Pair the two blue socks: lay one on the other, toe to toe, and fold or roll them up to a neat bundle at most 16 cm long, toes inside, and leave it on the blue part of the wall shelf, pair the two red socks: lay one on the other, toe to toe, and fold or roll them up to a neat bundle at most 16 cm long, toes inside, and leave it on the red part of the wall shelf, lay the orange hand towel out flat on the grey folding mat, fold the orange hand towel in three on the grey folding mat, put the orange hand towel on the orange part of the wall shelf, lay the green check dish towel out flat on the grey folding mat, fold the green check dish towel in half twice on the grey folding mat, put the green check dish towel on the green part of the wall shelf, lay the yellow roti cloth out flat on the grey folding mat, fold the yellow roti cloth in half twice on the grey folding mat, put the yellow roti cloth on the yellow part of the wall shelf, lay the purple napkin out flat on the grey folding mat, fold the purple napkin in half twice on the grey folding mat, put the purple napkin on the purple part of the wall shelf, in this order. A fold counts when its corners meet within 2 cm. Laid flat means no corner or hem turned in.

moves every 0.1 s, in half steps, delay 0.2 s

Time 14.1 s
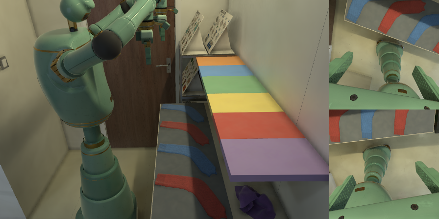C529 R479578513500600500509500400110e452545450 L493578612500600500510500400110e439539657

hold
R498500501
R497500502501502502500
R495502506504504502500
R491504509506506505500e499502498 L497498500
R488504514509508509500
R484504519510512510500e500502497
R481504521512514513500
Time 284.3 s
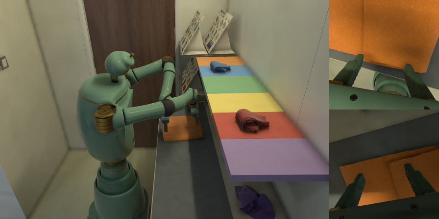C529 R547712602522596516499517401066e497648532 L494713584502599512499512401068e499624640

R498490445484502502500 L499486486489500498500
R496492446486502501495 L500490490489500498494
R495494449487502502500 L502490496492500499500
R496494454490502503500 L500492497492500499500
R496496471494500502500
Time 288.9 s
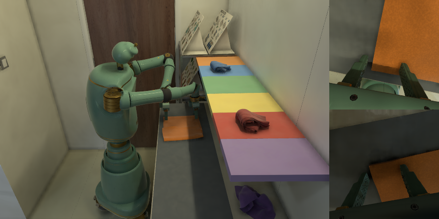C529 R548724634506600496503496400058e494656586 L494724632500600496504496400058e500635698

hold
L498500501
R498502501 L498502501
R500504500 L497504500
R500504500 L499504498
R499504498 L500504500
R499506498 L500504500
R500506500 L500506500
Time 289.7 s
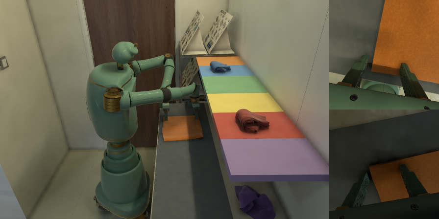C529 R548726634506600496503496400058e493657587 L494725632500600496504496400058e500636698

R500506500 L499506498
R499506498500500500493 L499504498500500500494
R500506497 L499504498500500500493
R499506496503498500494 L499504496500500500494
R500506493 L500504493501500502494
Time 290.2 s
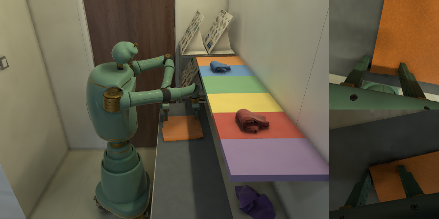C529 R548726633507600495503495400045e493658587 L494726632500600495504495400047e500637698

R500506493500500500494 L500504493503500500494
R501506492 L500506493502500499494
R500506493501500502494 L500506493500500500494
R501506492 L500504493501500502494
R500506493502500499494 L500504493501500502494
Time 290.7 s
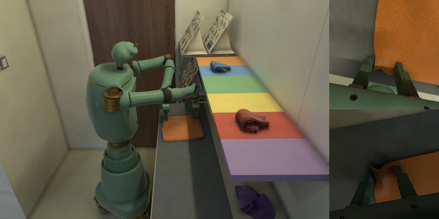C529 R548726632506600496503495400032e495657584 L494726630500600495504495400032e501637696

R501504492 L500504493500500500494
R500506493501500502494 L498506494502500499494
R500506493 L498506494503500500494
R500506493501500502494 L500504493501500502494
R500506493 L500504493500500500494
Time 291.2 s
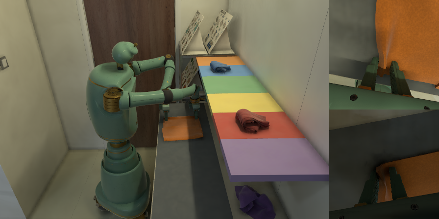C529 R548726630506600496503495400015e496656581 L494726628500600496504496400016e501637693

R500506493502500499495 L500506493500500500494
R500506490 L500504493501500502495
R500506490500500500496 L500504493501502502496
hold
R499506496498500501497 L499506498500500500497
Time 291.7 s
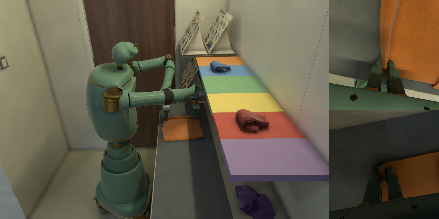C529 R548726628507600496503496400009e497656577 L494726626500600496504496400007e502637692

hold
L499504498
hold
R499506498501500502497 L499504498500500500497
L499504498500500500504
hold
